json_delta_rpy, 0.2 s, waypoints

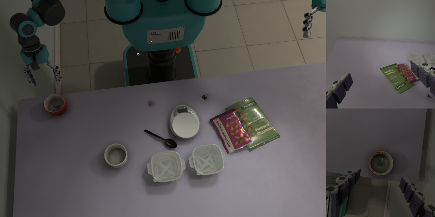R 352 -513 907, 31 -2 -95, -6 -100 0, 85. L 420 500 1084, 85 -23 -47, -6 -93 35, 116. Camera 992 -157 1980, -40 7 -92, 14 99 1

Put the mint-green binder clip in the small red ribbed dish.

{"right": {"position": {"x": -5.6, "y": -0.1, "z": 19.5}, "rotation": {"roll": 0.2, "pitch": 0.5, "yaw": 0.3}}, "left": {"position": {"x": 0.4, "y": -0.4, "z": 0.1}}}
